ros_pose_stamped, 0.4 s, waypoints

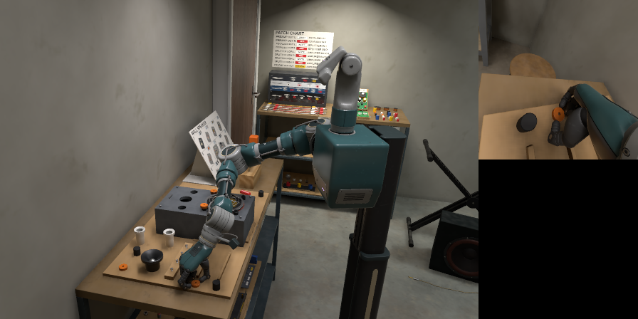R 504 106 8, 0 1 -100, 85 53 0, 17, tips 17 25 107, 17 69 108, 7 44 74, -10 40 66, -21 39 60. Base. Camera 469 1100 836, -9 -92 -37, -100 8 2
pose: {position: {x: 0.5040, y: 0.1059, z: 0.0085}, orientation: {x: -0.484, y: -0.875, z: -0.002, w: 0.003}}
gripper: {position: 0.0169}
thumb: {thumb_x: 0.0167, thumb_y: 0.0246, thumb_z: 0.1066}
index: {index_x: 0.0169, index_y: 0.0694, index_z: 0.1079}
middle: {middle_x: 0.0066, middle_y: 0.0437, middle_z: 0.0745}
ring: {ring_x: -0.0101, ring_y: 0.0404, ring_z: 0.0661}
little: {little_x: -0.0215, little_y: 0.0390, little_z: 0.0596}
base: {forward: 0.0000, left: 0.0000, turn_left: 0.000}

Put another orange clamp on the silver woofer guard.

pose: {position: {x: 0.5034, y: 0.1051, z: 0.0079}, orientation: {x: -0.484, y: -0.875, z: -0.001, w: 0.003}}
gripper: {position: 0.0098}
thumb: {thumb_x: 0.0175, thumb_y: 0.0290, thumb_z: 0.1067}
index: {index_x: 0.0176, index_y: 0.0616, index_z: 0.1078}
middle: {middle_x: 0.0066, middle_y: 0.0437, middle_z: 0.0737}
little: {little_x: -0.0207, little_y: 0.0392, little_z: 0.0591}
base: {forward: 0.0000, left: 0.0001, turn_left: 0.000}
